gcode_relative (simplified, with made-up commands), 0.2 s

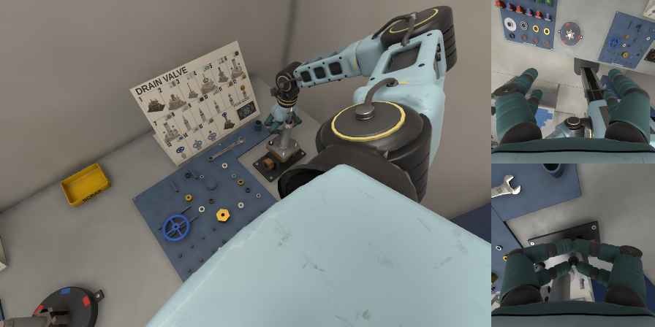R 324 -556 98, 0 1 -100, -46 -89 -1, 0, tips 19 -6 109, 19 7 109, -19 12 109, -19 -11 110. L 394 239 641, 0 0 -100, 0 -100 0, 100, tips 19 58 131, 19 -58 131, -19 -58 131, -19 58 131. Base. Head -52 58. Camera 95 -56 727, 32 -42 -85, -79 -61 0

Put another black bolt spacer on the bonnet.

T1 G91 G1 X0.0 Y0.1 Z10.2 A0.0 B0.0 C0.0 S3.3
T1 M100 (thumb) 0.0 -6.9 0.4
T1 M100 (index) 0.0 6.4 1.7
T1 M100 (middle) 0.0 5.2 1.4
T1 M100 (ring) 0.0 -6.2 1.5
T2 G91 G1 X0.0 Y0.0 Z0.0 A0.0 B0.0 C0.0 S99.6
